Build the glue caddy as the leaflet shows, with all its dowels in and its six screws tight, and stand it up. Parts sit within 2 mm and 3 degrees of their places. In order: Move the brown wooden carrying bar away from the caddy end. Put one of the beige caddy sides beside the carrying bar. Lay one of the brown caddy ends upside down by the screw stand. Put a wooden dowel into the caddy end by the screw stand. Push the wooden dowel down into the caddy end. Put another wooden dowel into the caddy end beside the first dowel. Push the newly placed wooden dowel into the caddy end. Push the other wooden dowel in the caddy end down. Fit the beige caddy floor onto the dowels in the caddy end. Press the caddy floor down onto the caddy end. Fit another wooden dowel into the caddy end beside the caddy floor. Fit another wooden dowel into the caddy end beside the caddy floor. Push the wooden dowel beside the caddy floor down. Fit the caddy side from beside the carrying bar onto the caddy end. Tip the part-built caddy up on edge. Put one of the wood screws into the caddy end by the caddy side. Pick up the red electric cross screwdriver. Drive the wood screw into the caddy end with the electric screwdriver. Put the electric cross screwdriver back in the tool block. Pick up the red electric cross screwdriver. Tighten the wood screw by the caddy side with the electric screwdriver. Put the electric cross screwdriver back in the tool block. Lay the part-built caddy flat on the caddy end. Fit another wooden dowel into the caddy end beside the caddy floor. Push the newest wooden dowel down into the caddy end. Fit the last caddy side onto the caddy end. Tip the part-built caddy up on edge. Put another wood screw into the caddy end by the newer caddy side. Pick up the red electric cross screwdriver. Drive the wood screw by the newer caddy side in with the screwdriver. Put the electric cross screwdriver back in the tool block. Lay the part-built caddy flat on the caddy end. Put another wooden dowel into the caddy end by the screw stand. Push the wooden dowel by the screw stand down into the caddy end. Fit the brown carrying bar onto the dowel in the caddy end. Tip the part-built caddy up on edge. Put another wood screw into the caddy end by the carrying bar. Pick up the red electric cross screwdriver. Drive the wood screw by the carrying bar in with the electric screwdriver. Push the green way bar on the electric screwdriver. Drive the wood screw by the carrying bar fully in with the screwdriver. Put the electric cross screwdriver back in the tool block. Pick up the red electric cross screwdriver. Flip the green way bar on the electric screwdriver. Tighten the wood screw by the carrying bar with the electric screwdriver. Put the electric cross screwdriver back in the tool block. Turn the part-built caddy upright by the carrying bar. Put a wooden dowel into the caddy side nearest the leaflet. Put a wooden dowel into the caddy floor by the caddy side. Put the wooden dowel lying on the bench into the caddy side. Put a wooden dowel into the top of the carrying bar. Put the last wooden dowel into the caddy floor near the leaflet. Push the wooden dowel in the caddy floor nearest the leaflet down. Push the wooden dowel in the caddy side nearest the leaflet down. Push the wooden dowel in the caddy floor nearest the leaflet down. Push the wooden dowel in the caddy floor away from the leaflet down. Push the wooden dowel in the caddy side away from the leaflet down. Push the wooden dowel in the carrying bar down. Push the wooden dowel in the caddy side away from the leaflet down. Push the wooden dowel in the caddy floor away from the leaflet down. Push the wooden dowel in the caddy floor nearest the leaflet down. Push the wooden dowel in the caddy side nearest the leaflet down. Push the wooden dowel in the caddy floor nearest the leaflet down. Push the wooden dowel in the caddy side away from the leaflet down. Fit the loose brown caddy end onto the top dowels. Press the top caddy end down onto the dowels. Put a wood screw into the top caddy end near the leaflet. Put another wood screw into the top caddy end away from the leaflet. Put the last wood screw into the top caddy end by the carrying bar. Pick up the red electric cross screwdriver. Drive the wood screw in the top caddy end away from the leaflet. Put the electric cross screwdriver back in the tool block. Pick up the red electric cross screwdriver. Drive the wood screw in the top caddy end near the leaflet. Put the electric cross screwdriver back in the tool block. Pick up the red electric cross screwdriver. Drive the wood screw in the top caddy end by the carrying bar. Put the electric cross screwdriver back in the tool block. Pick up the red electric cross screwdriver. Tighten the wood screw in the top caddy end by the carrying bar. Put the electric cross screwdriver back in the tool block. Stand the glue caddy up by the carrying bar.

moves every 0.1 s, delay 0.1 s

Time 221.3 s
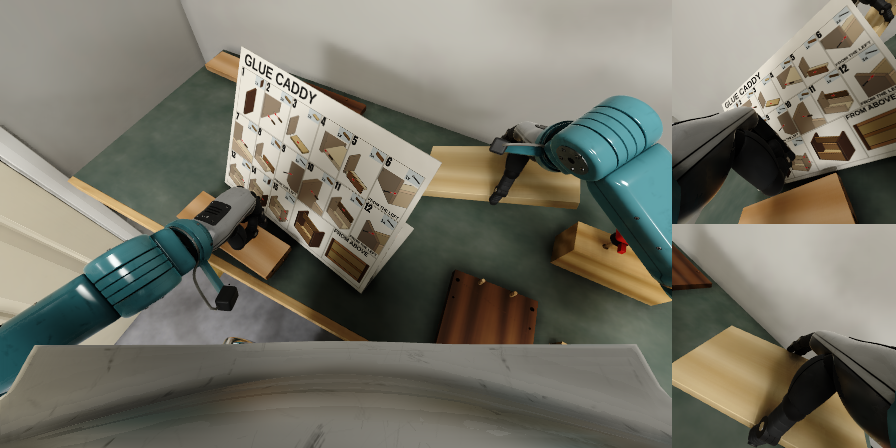C563 R575608328494600504536499593092t515495623i520597625m505608622e614585251 L466615307519594528470533410000t521456580i518452624m506457575e387591234 E500562

R508496473t502532502i500482504m500486504
R506497479499498500500t501479498i502517499m499506502
R504498486i502521497m499509501
R503499490t500472497i501519496
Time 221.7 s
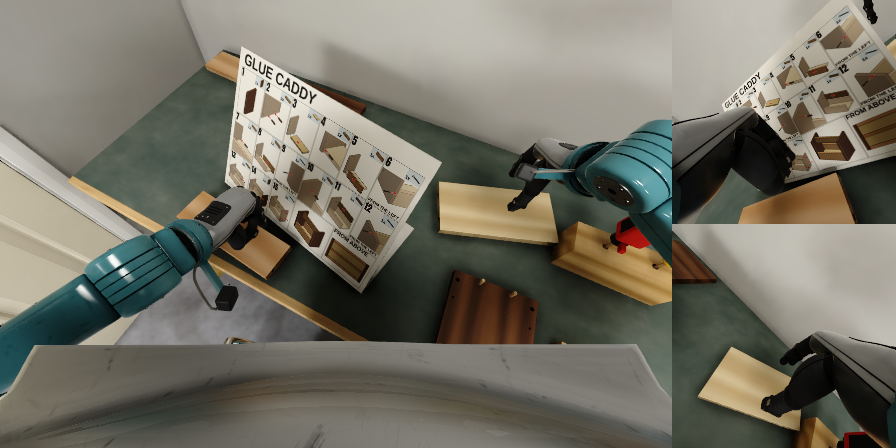C563 R577606318495600503534499594090t515498625i521600626m504605625e619581243 L466615307519594528470533410000t521456580i518452624m506457575e387591234 E500562

hold
hold
R500500500i500502499
hold
